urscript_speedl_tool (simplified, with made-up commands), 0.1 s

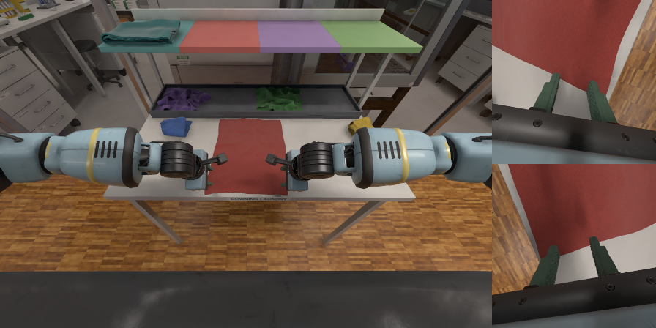R 130 491 336, -13 90 42, 3 -42 91, 45. L -126 492 339, 14 90 42, 3 42 -91, 41. Base. Head 0 52. Camera 1344, 0 78 62, 100 0 0

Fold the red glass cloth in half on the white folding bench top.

right: speedl(in_tool([-0.002, 0.008, 0.003, -0.01, 0.03, -0.05]), a=5)
right: rq_move(162)
left: speedl(in_tool([0.003, -0.004, 0.004, 0.00, 0.00, 0.07]), a=5)
left: rq_move(161)
set_base([0.000, 0.000, 0.00])
set_head([0.00, 0.00])
